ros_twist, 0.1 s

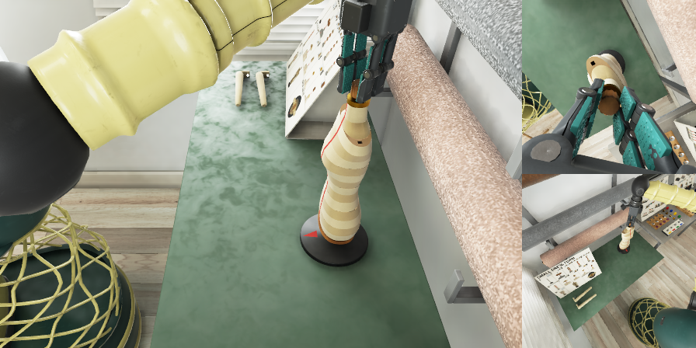R 731 -438 367, 0 0 -100, 33 -94 0, 25. Base. Camera 374 -929 698, 28 70 -66, 93 -36 1

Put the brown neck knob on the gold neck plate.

twist: {linear: {x: 0.001, y: 0.003, z: -0.001}, angular: {x: 0.00, y: 0.00, z: -1.31}}
gripper: {position: 0.014}
cmd_vel: {linear: {x: 0.000, y: 0.000}, angular: {z: 0.00}}
